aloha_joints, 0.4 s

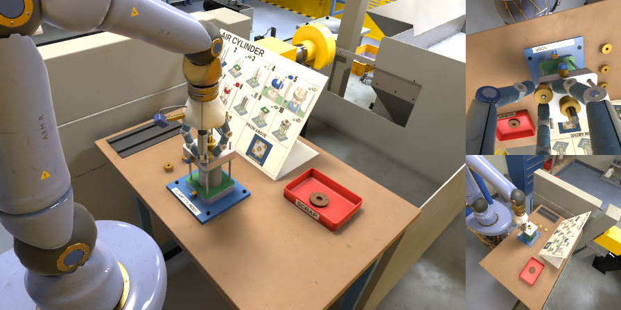R joints 0 0 6 121 0 59 -37, 393 30 166, 1 0 -100, 75 67 0, 30, tips 0 -22 145, 20 11 145, -21 12 146. Torso joints 503. Base. Camera 1 -407 646, 57 52 -64, 69 -72 3
[0.008, -0.002, 0.098, 2.108, 0.001, 1.031, -0.639, 0.21, 0.000, -0.022, 0.145, 0.020, 0.011, 0.145, -0.021, 0.012, 0.146, 0.503, 0.000, 0.000, 0.000]

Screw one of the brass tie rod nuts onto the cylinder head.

[0.007, -0.001, 0.095, 2.108, 0.005, 1.030, -1.112, 0.25, 0.000, -0.025, 0.146, 0.022, 0.012, 0.147, -0.022, 0.012, 0.146, 0.503, 0.000, 0.000, 0.000]
